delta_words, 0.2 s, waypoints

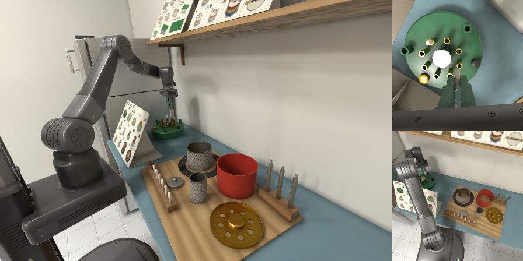R -189 316 1180, 0 100 -1, 97 0 -25, 9. Base. Camera 520, -2 39 92, 100 4 0

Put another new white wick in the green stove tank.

R left 3 down 11 away 43 tipaway 0 close 3 B500500500
